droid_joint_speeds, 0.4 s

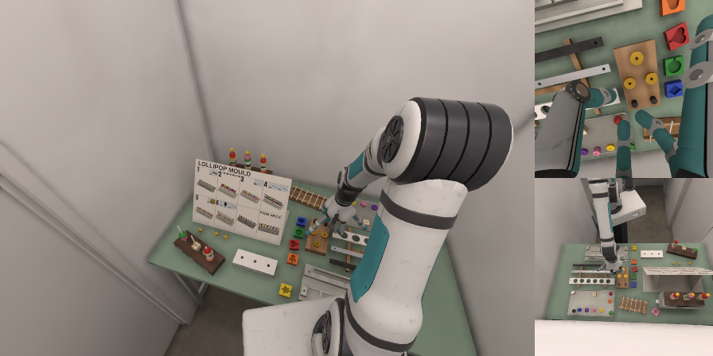R joints 21 19 128 1 31 -20, 445 -142 150, 3 0 -100, 100 -4 3, 35, tips 0 -29 146, 110 -36 132, 14 19 146, -14 19 146, -109 -36 132. Torso joints 780. Base. Camera 22 175 878, 69 -10 -72, -14 -99 0

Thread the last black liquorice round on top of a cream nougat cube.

[0.39, 0.35, -0.47, 0.01, 0.11, -0.14, 0.77, 0.000, -0.004, -0.003, 0.000, -0.001, 0.000, -0.004, -0.001, -0.002, 0.000, 0.000, -0.002, 0.000, -0.001, 0.000, 0.000, 0.000, 0.000, 0.000]
